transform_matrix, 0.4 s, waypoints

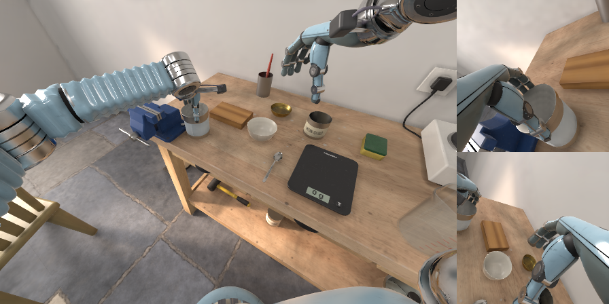R 474 -262 275, 0 0 -100, 100 0 0, 108, tips 16 23 126, 25 155 127, 7 155 127, -11 156 122, -28 156 103. L 662 -12 108, -4 1 -100, -100 0 4, 91, tips 20 -49 131, 25 -156 125, 6 -156 126, -11 -153 122, -28 -155 104. Camera 127 -17 459, 67 -14 -73, -21 -98 0
right matrix: 0.001 1.000 0.000 0.474 1.000 -0.001 -0.001 -0.262 -0.001 0.000 -1.000 0.275; gripper: 0.108; thumb: 0.016 0.023 0.126; index: 0.025 0.155 0.127; middle: 0.007 0.155 0.127; ring: -0.011 0.156 0.122; little: -0.028 0.156 0.103
left matrix: -0.003 -0.999 -0.042 0.662 -1.000 0.003 0.005 -0.012 -0.005 0.042 -0.999 0.108; gripper: 0.091; thumb: 0.020 -0.049 0.131; index: 0.025 -0.156 0.125; middle: 0.006 -0.156 0.126; ring: -0.011 -0.153 0.122; little: -0.028 -0.155 0.104

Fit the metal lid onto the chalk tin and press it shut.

left matrix: -0.004 -0.999 -0.042 0.661 -1.000 0.004 0.005 -0.012 -0.005 0.042 -0.999 0.101; gripper: 0.073; thumb: 0.019 -0.053 0.130; index: 0.025 -0.156 0.124; middle: 0.006 -0.155 0.127; ring: -0.012 -0.157 0.121
